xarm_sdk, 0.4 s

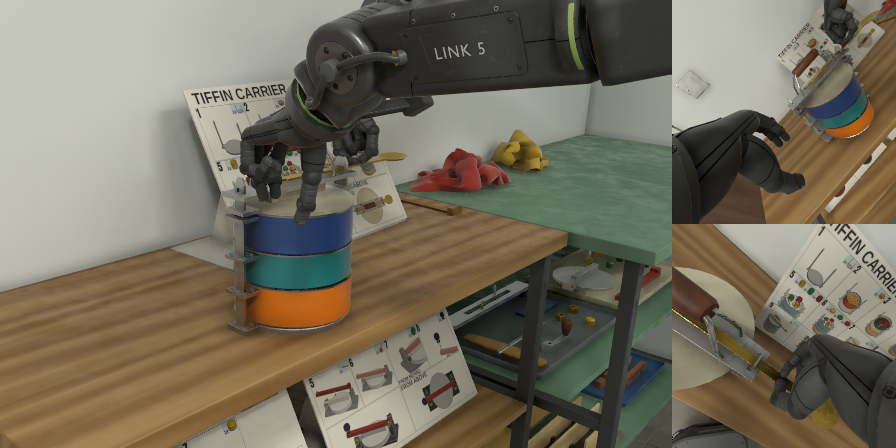R 539 -83 181, -29 21 -93, 78 -51 -36, 0, tips 15 29 92, 16 46 92, 5 38 53, -9 37 47, -19 35 43. L 557 248 214, 15 -13 -98, -74 65 -19, 46, tips 13 -10 105, 20 -69 105, 6 -69 105, -8 -34 56, -18 -33 50. Base. Camera 366 941 414, 19 -94 -29, -98 -21 3
right.set_servo_cartesian([538.8, -83.3, 180.9, -159.0, -1.1, 56.6])
right.set_gripper_position(4)
right.move_thumb(15.4, 28.8, 91.6)
right.move_index(15.6, 45.7, 92.3)
right.move_middle(5.5, 37.7, 52.6)
right.move_ring(-8.6, 36.6, 47.1)
right.move_little(-18.7, 35.2, 42.7)
left.set_servo_cartesian([557.2, 247.5, 214.1, -168.9, 0.1, -131.4])
left.set_gripper_position(486)
left.move_thumb(12.6, -10.1, 104.5)
left.move_index(20.1, -68.6, 105.3)
left.move_middle(5.7, -68.8, 105.1)
left.move_ring(-8.4, -34.2, 55.6)
left.move_little(-17.6, -33.0, 50.2)
base.move(0.0, 0.0, 0.0)

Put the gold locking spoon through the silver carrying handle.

right.set_servo_cartesian([542.5, -76.0, 180.9, -159.6, -1.1, 56.7])
right.set_gripper_position(0)
right.move_thumb(17.0, 43.5, 80.8)
right.move_index(16.7, 37.1, 88.5)
right.move_middle(5.4, 37.8, 53.1)
right.move_ring(-8.7, 36.7, 47.0)
right.move_little(-18.3, 35.5, 43.4)
left.set_servo_cartesian([557.2, 247.6, 214.0, -168.9, 0.1, -131.4])
left.move_thumb(12.5, -10.3, 104.5)
left.move_index(20.1, -68.8, 105.3)
left.move_little(-17.4, -33.1, 50.3)
base.move(0.0, -0.1, 0.0)
